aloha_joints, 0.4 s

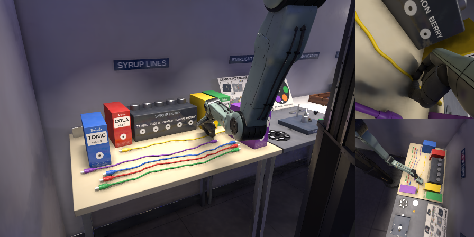R joints 65 15 77 -14 -51 -13, 301 -576 851, -30 -22 -93, 57 -82 1, 0, tips 22 45 129, 25 66 130, 8 53 90, -13 48 80. Torso joints 767. Base. Camera 193 595 1364, 24 -91 -33, -97 -25 -1
[1.133, 0.256, 1.343, -0.240, -0.891, -0.219, 0.00, 0.022, 0.045, 0.129, 0.025, 0.066, 0.130, 0.008, 0.053, 0.090, -0.013, 0.048, 0.080, 0.767, 0.000, 0.000, 0.000]

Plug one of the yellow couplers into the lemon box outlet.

[1.008, 0.214, 1.394, -0.334, -0.941, -0.076, 0.00, 0.023, 0.050, 0.127, 0.026, 0.061, 0.129, 0.008, 0.052, 0.089, -0.014, 0.049, 0.079, 0.767, 0.000, 0.000, 0.000]
